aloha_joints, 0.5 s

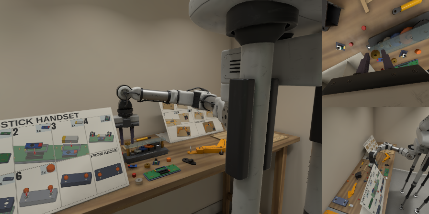R joints 26 89 -81 106 -88 98 91, 677 215 93, 0 0 -100, -20 -98 0, 34. Torso joints 621. Base. Camera -88 438 379, 87 -46 -17, -47 -88 -3
[0.461, 1.559, -1.420, 1.849, -1.540, 1.717, 1.586, 0.31, 0.621, 0.000, 0.000, 0.000]

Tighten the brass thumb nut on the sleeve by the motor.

[0.459, 1.557, -1.413, 1.848, -1.539, 1.727, 0.555, 0.31, 0.618, 0.000, 0.000, 0.000]
